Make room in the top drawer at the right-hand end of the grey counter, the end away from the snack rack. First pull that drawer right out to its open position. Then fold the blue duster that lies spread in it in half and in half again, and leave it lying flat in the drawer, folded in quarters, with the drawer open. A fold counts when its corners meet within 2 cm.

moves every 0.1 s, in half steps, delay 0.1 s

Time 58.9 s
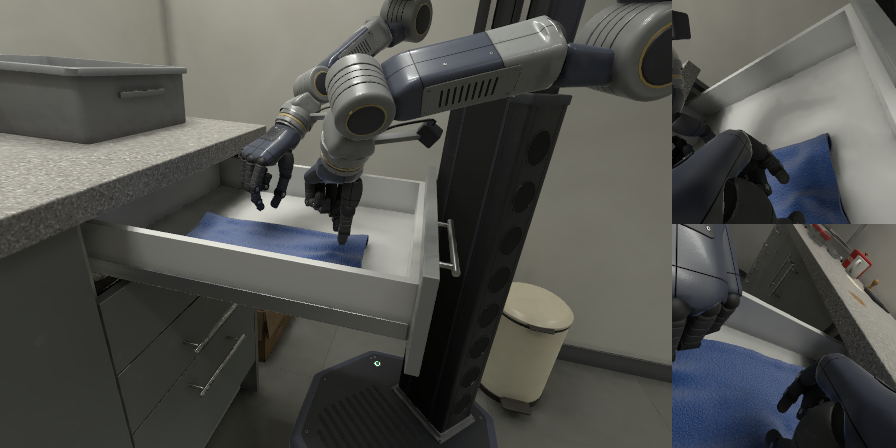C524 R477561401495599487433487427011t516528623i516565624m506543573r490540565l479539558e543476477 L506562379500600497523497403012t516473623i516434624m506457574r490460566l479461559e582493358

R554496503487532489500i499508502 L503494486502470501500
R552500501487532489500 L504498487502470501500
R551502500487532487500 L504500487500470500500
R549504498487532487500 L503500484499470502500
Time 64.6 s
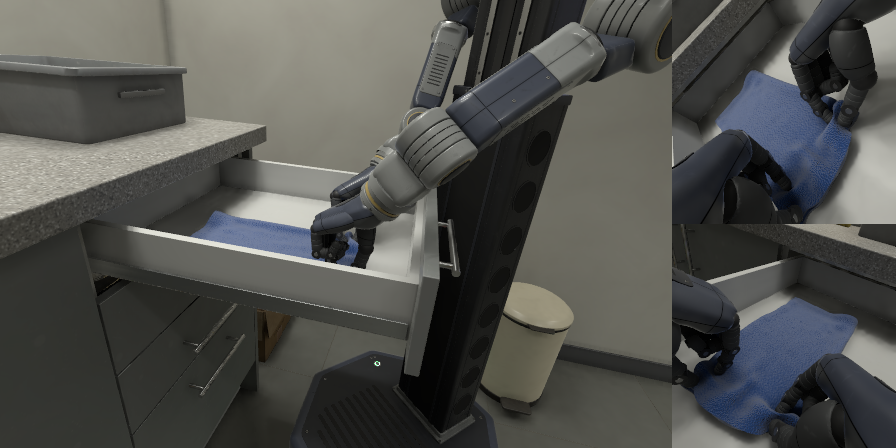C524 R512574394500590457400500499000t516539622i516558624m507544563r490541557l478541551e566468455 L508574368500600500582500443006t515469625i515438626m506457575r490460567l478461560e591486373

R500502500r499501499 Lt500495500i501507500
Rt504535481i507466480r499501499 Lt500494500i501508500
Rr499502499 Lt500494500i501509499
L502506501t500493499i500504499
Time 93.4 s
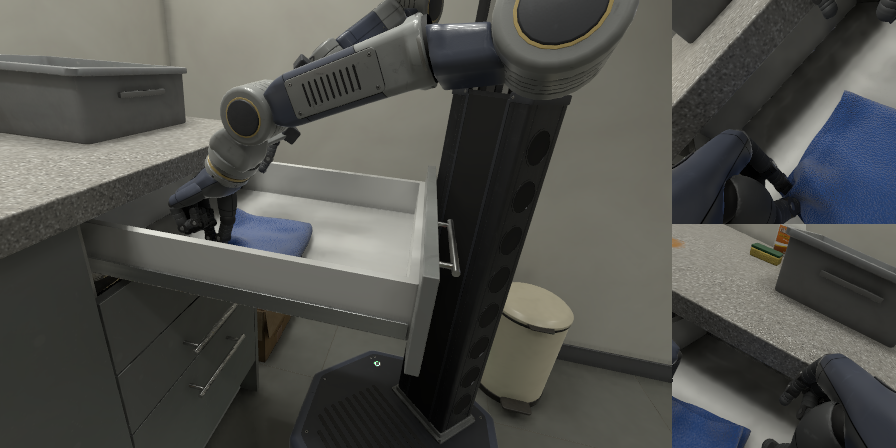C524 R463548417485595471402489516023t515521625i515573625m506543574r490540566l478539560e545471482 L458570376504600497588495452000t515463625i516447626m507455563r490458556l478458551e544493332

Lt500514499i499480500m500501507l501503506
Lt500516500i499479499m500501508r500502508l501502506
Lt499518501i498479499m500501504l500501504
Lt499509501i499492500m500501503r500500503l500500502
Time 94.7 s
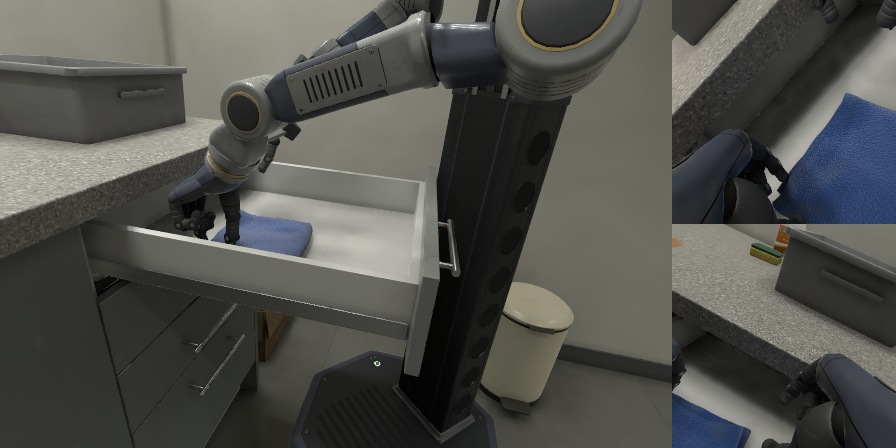C524 R463548417485595471402489516023t515521625i515573625m506543574r490540566l478539560e545471482 L458567376505600497588495452022t515479624i515427626m507456574r490460566l479461560e547494332

L521446494503504505500
L532444492503508509500
L541448491504510512500
L539454490504510514500
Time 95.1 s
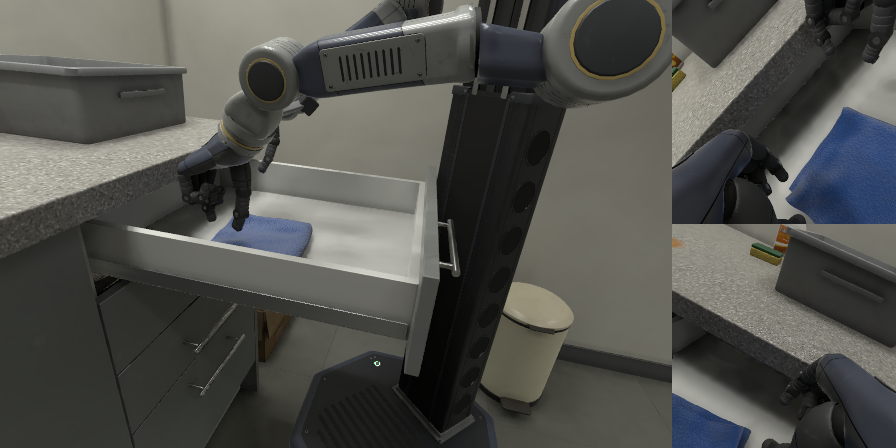C524 R463548417485595471402489516023t515521625i515573625m506543574r490540566l478539560e545471482 L463556375499600500586501449022t515479624i515427626m507456574r490460566l479461560e556496336

L534460493502508511500
L527468494503506509500
L519478494502506507500
L510490495
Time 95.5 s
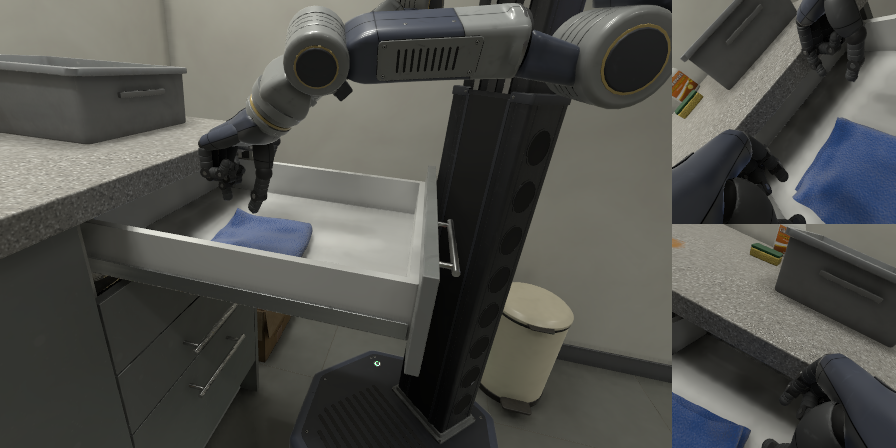C524 R463548417485595471402489516023t515521625i515573625m506543574r490540566l478539560e545471482 L470548373490599503582510444022t515479624i515427626m507456574r490460566l479461560e572496355

L503496497
hold
hold
L491512503499498496500
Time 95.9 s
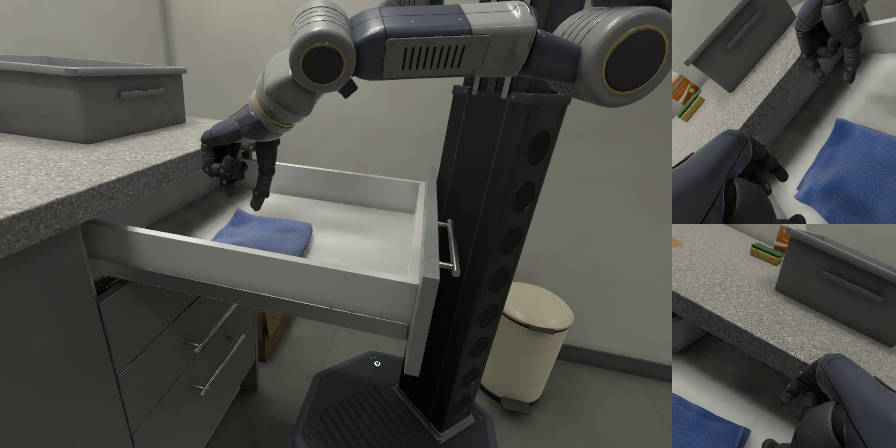C524 R463548417485595471402489516023t515521625i515573625m506543574r490540566l478539560e545471482 L470547373490599503582510443022t515479624i515427626m507456574r490460566l479461560e572496355

L477526505499494491500
L465542505496490488500
L458552507494488485500
L456558506496490486500
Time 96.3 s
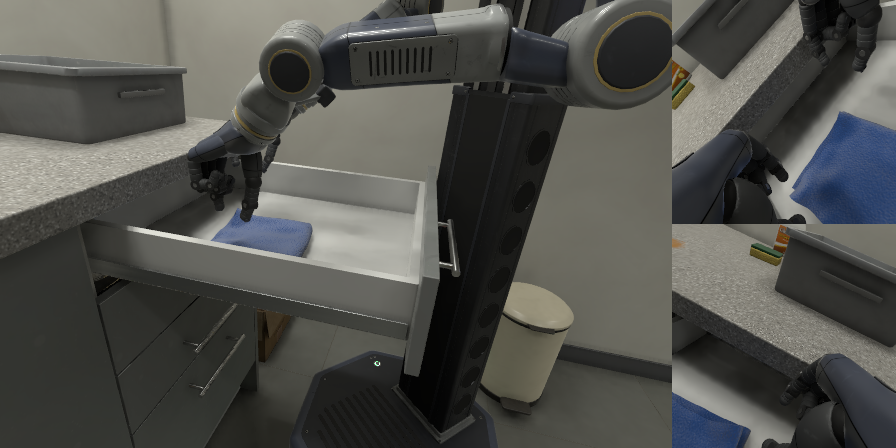C524 R463548417485595471402489516023t515521625i515573625m506543574r490540566l478539560e545471482 L465555374497600500585502448022t515479624i515427626m507456574r490460566l479461560e564497343

L459558507498492489500e410478448
L475552506497494495500e438484477
L488544504e468492500
L497534503e488498511
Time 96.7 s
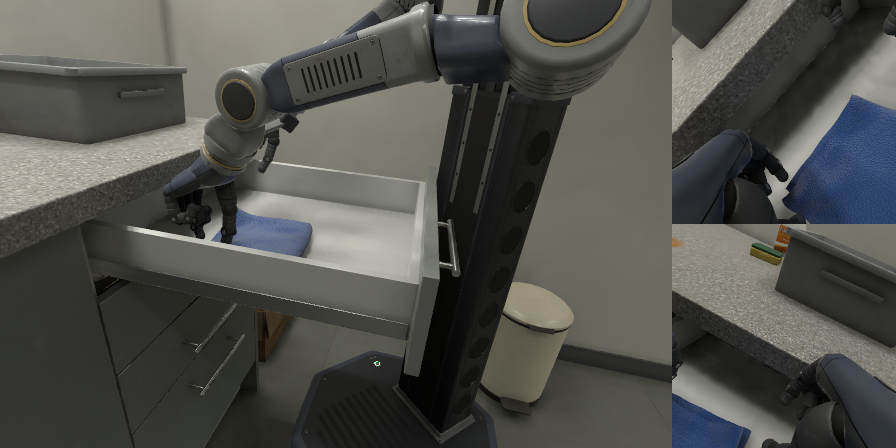C524 R463548417485595471402489516023t515521625i515573625m506543574r490540566l478539560e545471481 L457568375505600497588494452022t515479624i515427626m507456574r490460566l479461560e544493331

L500520500e494500511
L502510501e498502506
hold
hold
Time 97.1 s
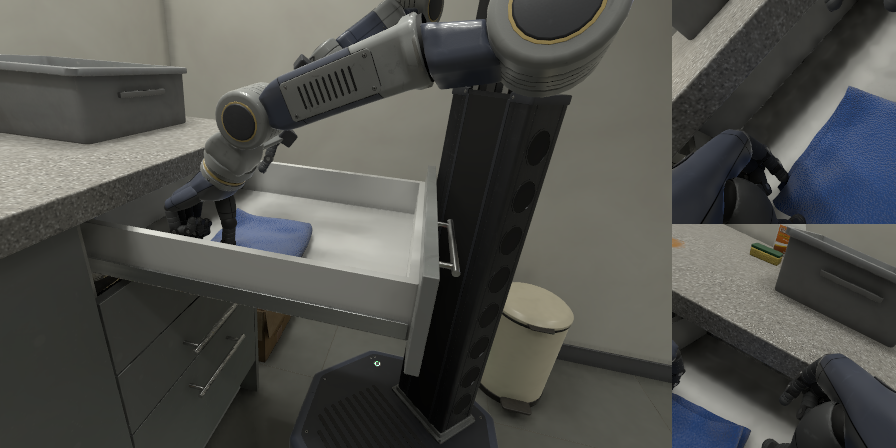C524 R463548417485595471402489516023t515521625i515573625m506543574r490540566l478539560e545471481 L457571375504600497588495452022t515479624i515427626m507456574r490460566l479461560e543493332

hold
L503496499
L503494499
L502496501
hold
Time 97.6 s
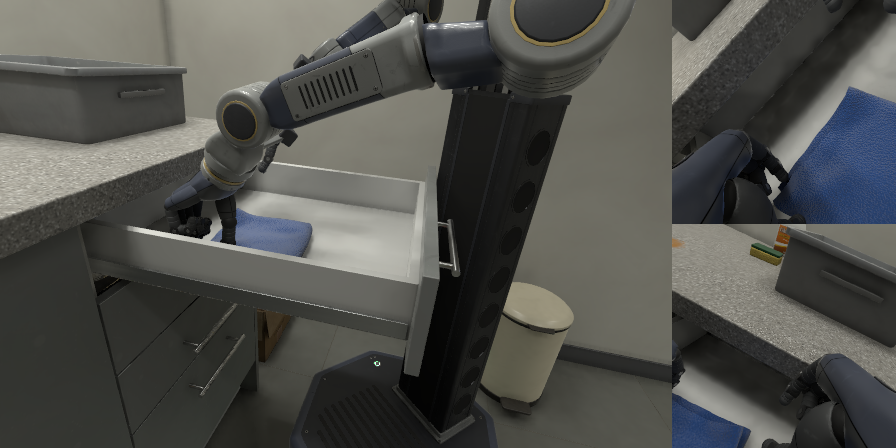C524 R463548417485595471402489516023t515521625i515573625m506543574r490540566l478539560e545471482 L457570375504600497588495452022t515479624i515427626m507456574r490460566l479461560e544493332

hold
hold
Lt500496500i500506500
hold
Lt500496500i500507500
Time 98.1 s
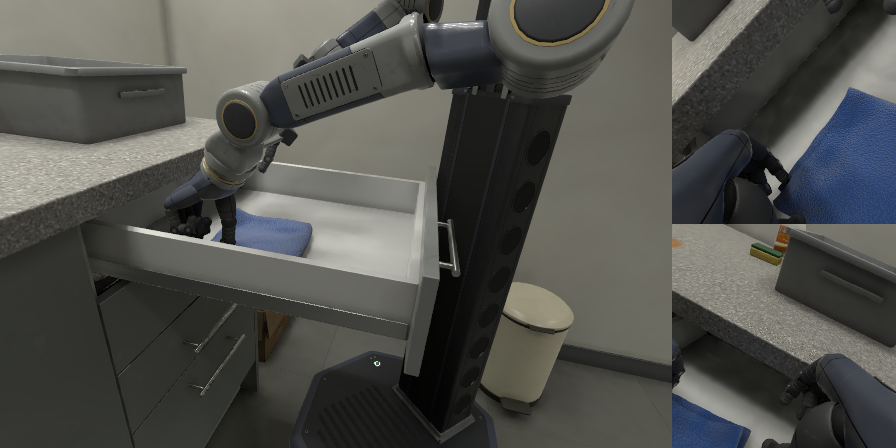C524 R463548417485595471402489516023t515521625i515573625m506543574r490540566l478539560e545471481 L457570375504600497588495452018t515476624i515431626m507456574r490460566l479461560e544493332

Lt500496500i500507500
Lt500496500i501507500
Lt500495500i501507500
Lt500495500i501507500
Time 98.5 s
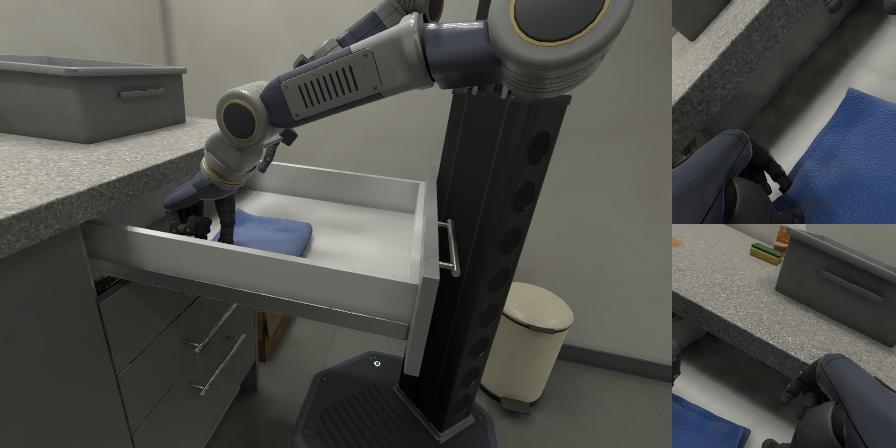C524 R463548417485595471402489516023t515521625i515573625m506543574r490540566l478539560e545471481 L457570375504600497588495452011t515473625i515438626m507456574r490460566l479461560e544493332

Lt500495500i501507500
Lt500495500i501507500
Lt500495500i501507499
Lt500494499i501508498
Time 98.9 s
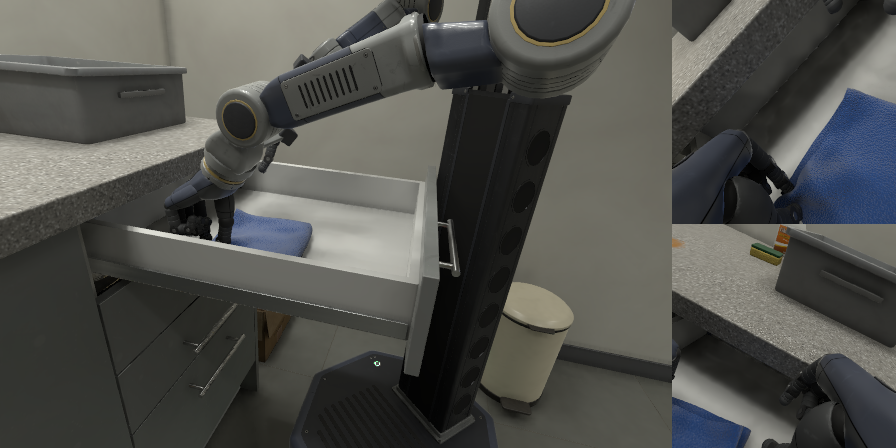C524 R463548417485595471402489516023t515521625i515573625m506543574r490540566l478539560e545471481 L457570375504600497588495452003t515468625i516444627m507456574r490460566l479461560e544493332

Lt500493500i501508498
Lt500493499
Lt500490497i501509497
Lt502474489i504526488m500500497r500499498l500500498
Lt505461480i508539477r500500497l501500497
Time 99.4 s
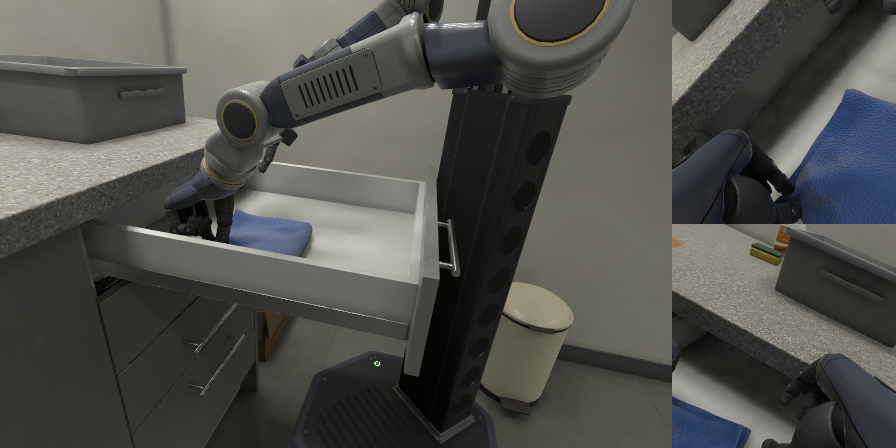C524 R463548417485595471402489516023t515521625i515573625m506543574r490540566l478539560e545471481 L457570375504600497588495452000t515466625i516447626m507456574r490460566l479461560e544493332

L503496499t506457476i510542472m500500497
L507488498i509541472m500500497r500500497l501499497
L514480496i509541473m500500497r500500497
L520474496m500500497l500500498
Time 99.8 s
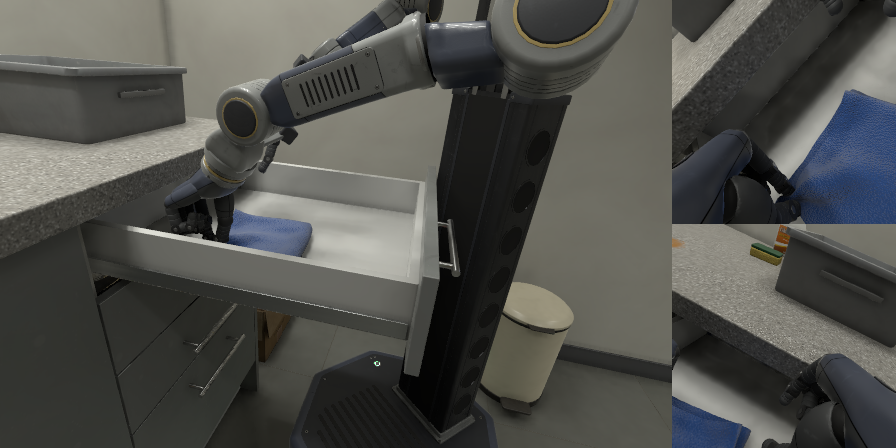C524 R463548417485595471402489516023t515521625i515573625m506543574r490540566l478539560e545471481 L458569375504600497588495452000t515464625i517449626m507456570r491460562l479461556e546494332

L530476493503502505500m500500497r500500497l500500498
L541484491504504514500m500500497l500500498
L545488492503504516500m500500497r499500497l500499498
L540490494503502516500m500500497r499499498l500499498
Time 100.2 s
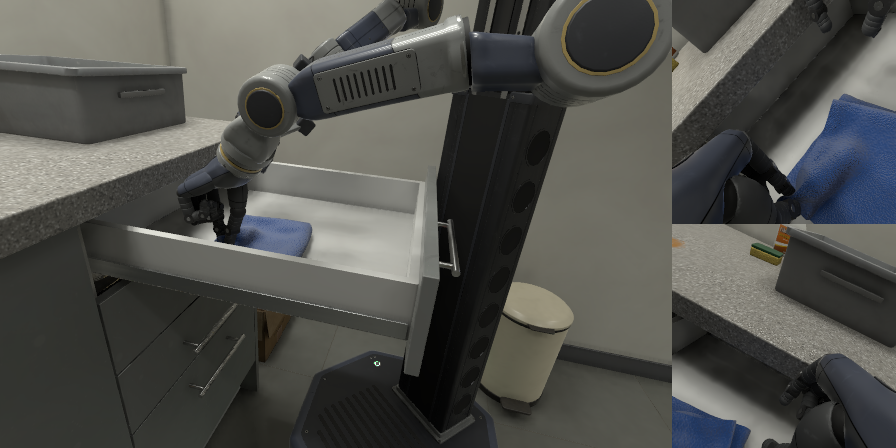C524 R463548417485595471402489516023t515521625i515573625m506543574r490540566l478539560e545471482 L464564373498600500587502451000t515464625i517448626m507456566r491460559l479460554e562497341

L532494494504502514500m500500497l500499498
L525496496502502511500m500499498r500499499
L516498495500502506500r500499499l500499499
Lr500499499
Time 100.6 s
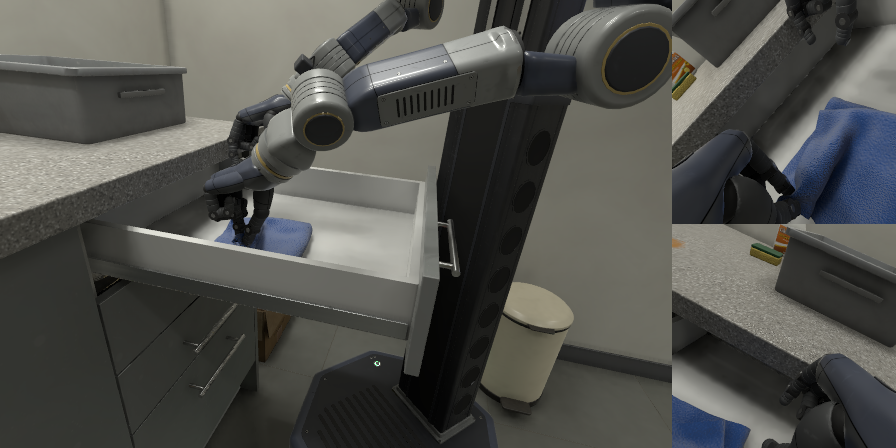C524 R463548417485595471402489516023t515521625i515573625m506543574r490540566l478539560e545471482 L470563372488599502586511450000t515464624i517448626m507455563r490459557l478459552e572496355

L503500499r500499499
Lr500498499
hold
L499498502501500503500
